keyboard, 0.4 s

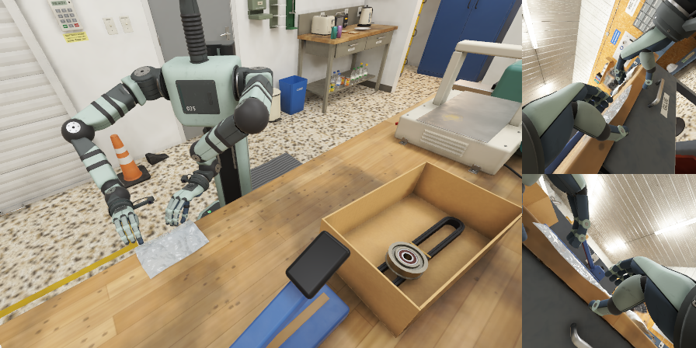R -355 520 394, 49 53 -69, 31 -85 -43, 51, tips 13 8 104, 18 71 105, 3 71 105, -10 71 102. L -270 525 460, -23 70 -67, 24 71 66, 50, tips 13 -8 105, 17 -70 105, 3 -71 105, -10 -71 102. Camera 522, -3 62 78, 100 5 0

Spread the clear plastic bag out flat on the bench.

R> d16 f10 s22 L> d16 f7 s24
